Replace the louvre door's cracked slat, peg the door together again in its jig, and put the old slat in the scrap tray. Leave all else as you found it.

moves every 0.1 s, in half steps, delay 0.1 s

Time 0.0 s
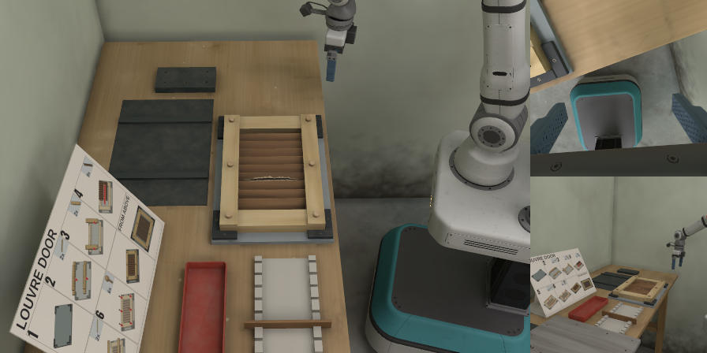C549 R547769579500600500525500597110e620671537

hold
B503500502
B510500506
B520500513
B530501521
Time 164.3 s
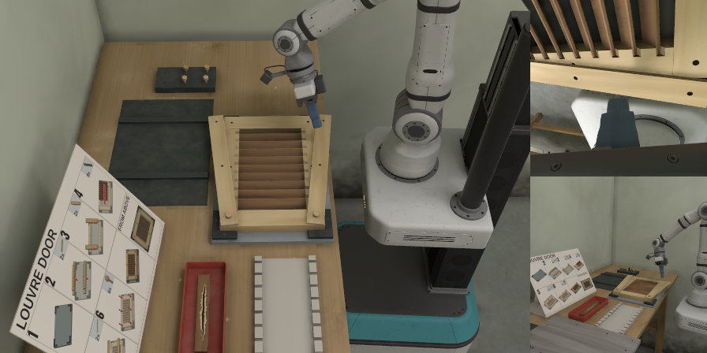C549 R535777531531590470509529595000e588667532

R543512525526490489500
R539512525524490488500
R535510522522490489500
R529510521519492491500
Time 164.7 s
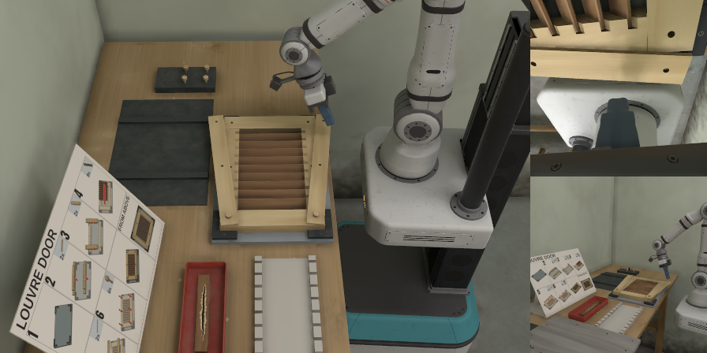C549 R543779536540591489504511599000e591667531

R524510517515494492500
R517512513512496493500
R512514510507496496500
R507518504
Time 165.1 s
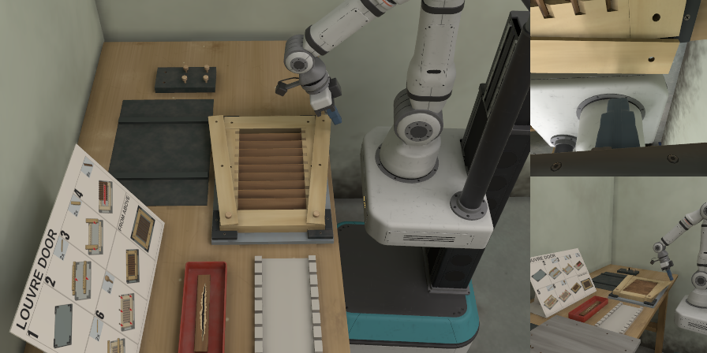C549 R548781539545590499500501600000e591667531

R503520503
R501518502
R499516502
hold
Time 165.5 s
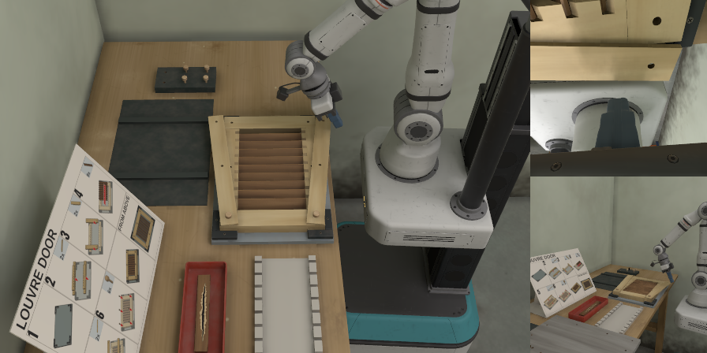C549 R548785540545589500499500600000e588667531

hold
hold
R501508498
R501516498
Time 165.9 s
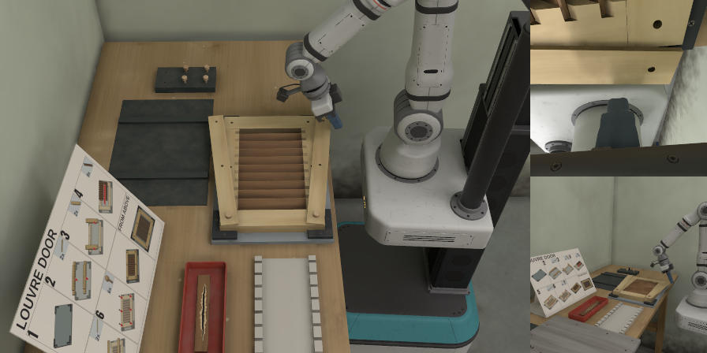C549 R548786540545589500499500600000e587668532

R498518499
R496514501
R492508500
R490504499
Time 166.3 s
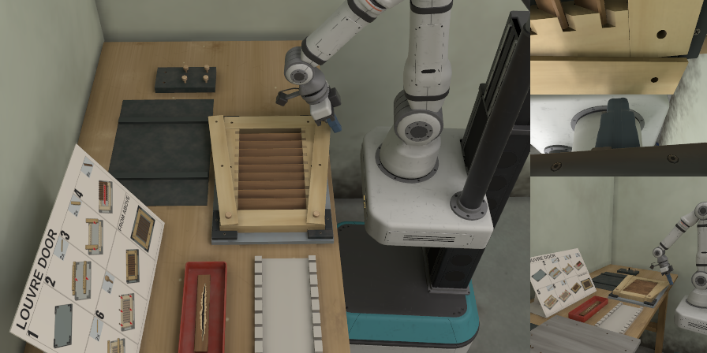C549 R548789540545589500499500600000e583668532

R487500501
R485500500
R483500501
R484500500
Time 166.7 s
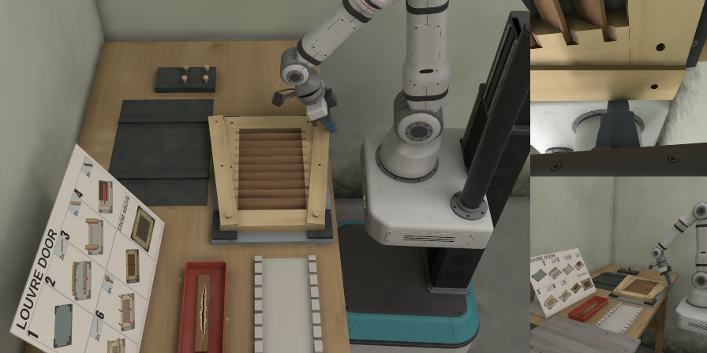C549 R545789539545589500499500600000e581668532

R483498501
R484498500
R483500501
R485500502
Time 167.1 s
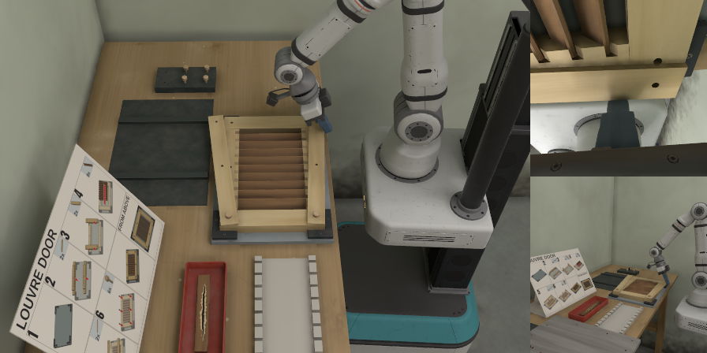C549 R542789540545589500499500600000e578669532

R485500500
R486500498
R490500497
hold
